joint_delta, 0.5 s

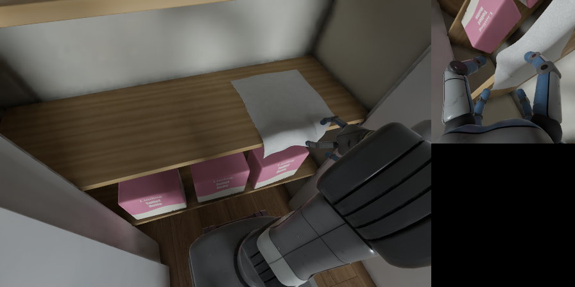R joints 75 1 124 51 55 -106, 245 -271 881, 67 -1 -74, 74 1 67, 79, tips 0 -45 123, 54 0 125, 0 47 124, -45 0 123. Torso joints 32. Camera 10 128 1338, 55 -16 -82, -28 -96 0

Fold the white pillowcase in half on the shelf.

R468489459422508601497t500500500i491500498m500498499r500500500
